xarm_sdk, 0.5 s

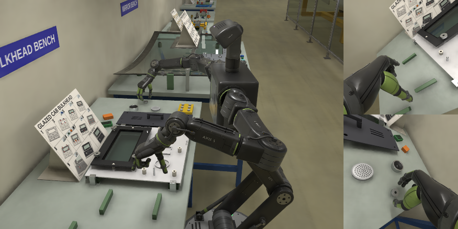R 463 -580 42, 0 0 -100, 80 60 0, 45, tips 15 16 125, 23 77 126, 6 77 125, -10 40 66, -21 39 60. L 375 441 195, 0 -1 -100, -98 18 0, 69, tips 15 11 123, 15 -103 125, 6 -43 74, -10 -40 66, -22 -39 60. Base. Camera 291 1362 846, 0 -90 -43, -100 1 -1
right.set_servo_cartesian([463.4, -580.1, 42.2, 179.9, -0.1, 126.8])
right.set_gripper_position(403)
right.move_thumb(15.1, 16.3, 124.5)
right.move_index(23.5, 76.6, 125.5)
right.move_middle(6.4, 77.0, 125.4)
right.move_ring(-10.0, 40.1, 66.2)
right.move_little(-21.5, 38.8, 59.5)
left.set_servo_cartesian([375.1, 441.2, 194.9, -179.8, -0.4, -100.1])
left.set_gripper_position(609)
left.move_thumb(15.3, 10.8, 123.4)
left.move_index(15.0, -102.6, 124.7)
left.move_middle(6.1, -43.3, 74.4)
left.move_ring(-9.8, -40.4, 66.3)
left.move_little(-21.5, -39.2, 59.5)
base.move(0.0, 0.0, 0.0)

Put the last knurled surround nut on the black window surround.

right.set_servo_cartesian([464.7, -578.2, 19.5, 180.4, -0.1, 126.3])
right.move_thumb(15.2, 15.9, 124.6)
right.move_index(23.4, 77.0, 125.5)
right.move_middle(6.4, 76.4, 125.4)
right.move_ring(-10.1, 40.2, 65.4)
right.move_little(-21.0, 39.3, 59.1)
left.set_servo_cartesian([375.3, 441.0, 194.9, -179.8, -0.5, -100.1])
left.set_gripper_position(608)
left.move_thumb(15.7, 10.3, 123.1)
left.move_index(14.9, -104.7, 124.5)
left.move_middle(6.1, -43.2, 74.9)
left.move_ring(-9.8, -40.4, 66.8)
left.move_little(-21.5, -39.0, 60.1)
base.move(-0.1, -0.1, 0.0)
